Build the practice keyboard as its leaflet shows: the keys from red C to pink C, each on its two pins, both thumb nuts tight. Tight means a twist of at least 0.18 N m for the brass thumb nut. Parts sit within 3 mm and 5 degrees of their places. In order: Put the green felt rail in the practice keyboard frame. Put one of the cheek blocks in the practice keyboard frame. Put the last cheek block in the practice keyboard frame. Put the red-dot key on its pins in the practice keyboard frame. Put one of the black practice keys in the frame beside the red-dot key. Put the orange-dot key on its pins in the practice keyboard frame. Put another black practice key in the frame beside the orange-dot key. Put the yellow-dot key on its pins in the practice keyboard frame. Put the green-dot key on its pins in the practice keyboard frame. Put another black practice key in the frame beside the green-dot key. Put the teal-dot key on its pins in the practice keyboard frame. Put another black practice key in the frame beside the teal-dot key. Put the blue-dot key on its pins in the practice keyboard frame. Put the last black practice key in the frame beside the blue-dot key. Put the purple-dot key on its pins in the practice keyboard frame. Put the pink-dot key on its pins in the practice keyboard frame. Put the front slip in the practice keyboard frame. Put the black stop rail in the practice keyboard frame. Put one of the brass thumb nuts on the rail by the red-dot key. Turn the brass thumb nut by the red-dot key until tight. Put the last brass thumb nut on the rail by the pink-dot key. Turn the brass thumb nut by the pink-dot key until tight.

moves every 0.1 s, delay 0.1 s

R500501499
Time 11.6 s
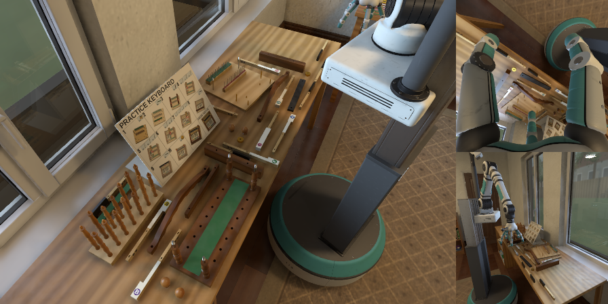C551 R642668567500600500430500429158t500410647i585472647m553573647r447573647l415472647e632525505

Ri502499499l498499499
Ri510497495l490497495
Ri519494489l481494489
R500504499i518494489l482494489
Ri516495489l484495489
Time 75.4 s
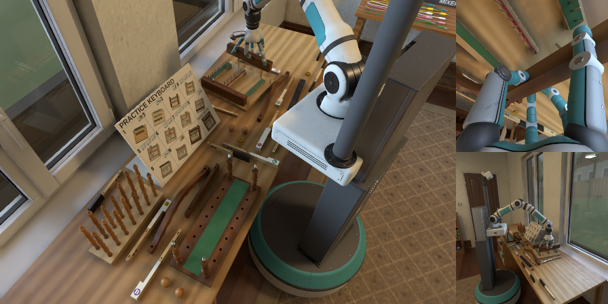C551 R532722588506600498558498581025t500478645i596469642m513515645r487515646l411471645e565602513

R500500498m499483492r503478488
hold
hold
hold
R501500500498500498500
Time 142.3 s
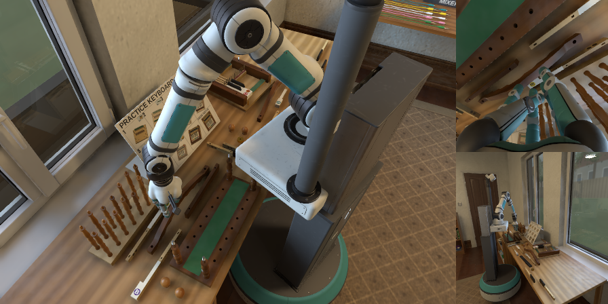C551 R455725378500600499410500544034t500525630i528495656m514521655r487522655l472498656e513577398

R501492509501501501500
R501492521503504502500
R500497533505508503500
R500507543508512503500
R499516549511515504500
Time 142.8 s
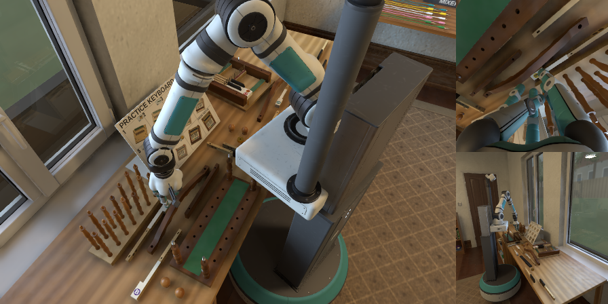C551 R454722389497600505414495551035t500526630i526497656m514521656r488522655l474498655e515575402

R500525544511513504500
R500532530508509503500
R500533516
R501528506502501500500
R502520502
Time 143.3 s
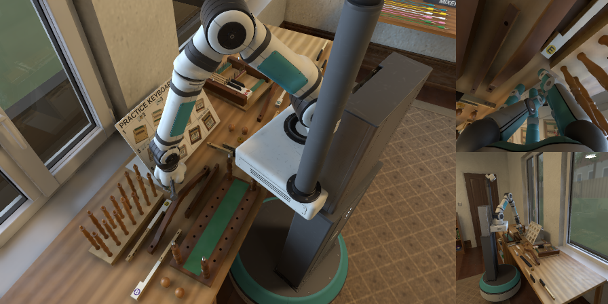C551 R453735405495598518424485563035t500526630i525497655m514521656r488522655l474498655e506582404

R502515500
R502513500
R501511500500500501500
R501509498
R499505495
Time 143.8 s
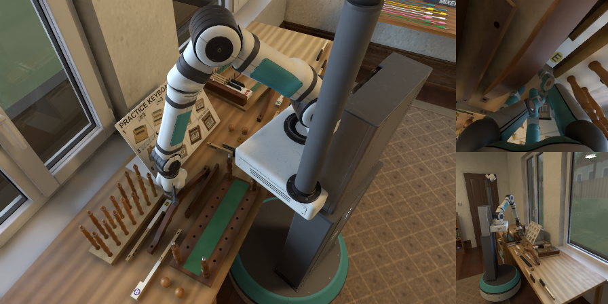C551 R453744406496598519424485563035t500526630i525497655m514521656r488522655l474498655e500589403

R498502493
R497501491
R495501486
R492500481
R491500477i501499500
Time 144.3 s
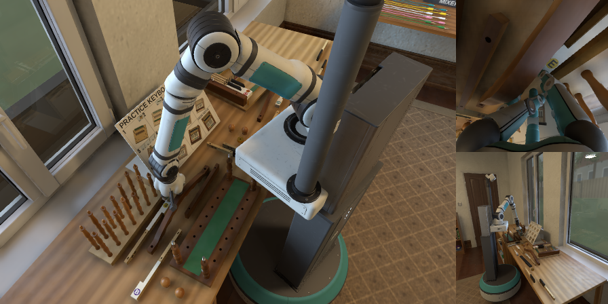C551 R450745400495598519424484563035t500526630i525497655m514521656r488522655l474498655e499590399

R490500476
R491500476
R490500476i501500500
R490500477
R491501477
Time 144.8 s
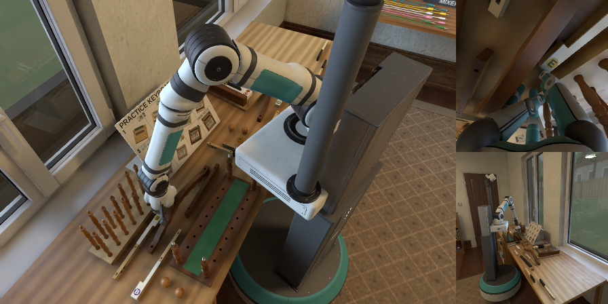C551 R444745387495598519424484563035t500526630i525496655m514521656r488522655l474498655e498594392

R491500477
R491500476i500500501
R491500477
R490500477
R491500479
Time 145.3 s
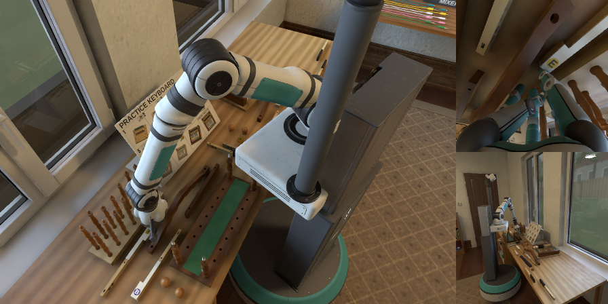C551 R438745374495598519424484563035t500526630i525497656m514521656r488522655l474498655e498598386

R494501484i502499500
R497500491
R501498500i503499501
R504493503i501500500
R503485503i499500500
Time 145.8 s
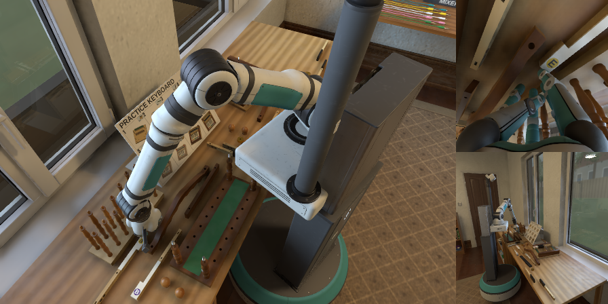C551 R436744369495598519424484563035t500526630i527496656m514521656r488522655l474498655e498599384

R503476495
R505471485500499500500
R509469471499497500500
R513468459497496499500
R512468451495494498500
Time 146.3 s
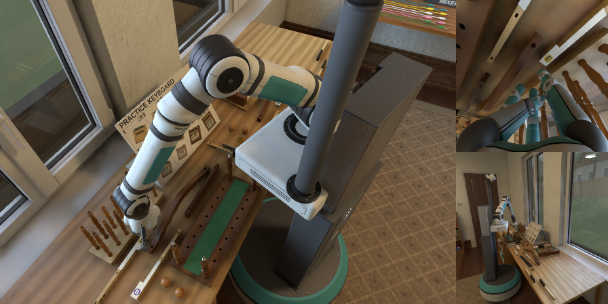C551 R438730360495598517422485561035t500526630i525496656m514521656r488522655l474498655e506590382

R504467448495493498500
R492466451494492498500
R478465457494492498500
R467466463494492498500
R461468468495492497500
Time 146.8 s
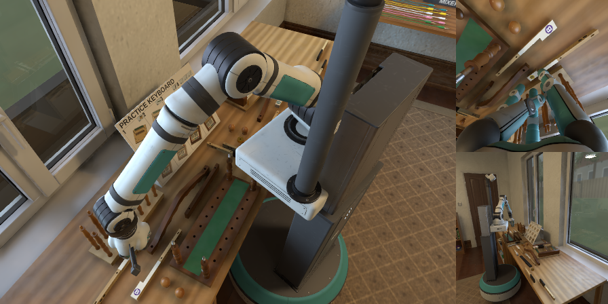C551 R433712334497600507414494551035t500526630i525496656m514521656r488522655l474498655e509590377

R461471475495493498500
R465476482496495499500
R472482487498497499500
R481488492
R490493496499499500500
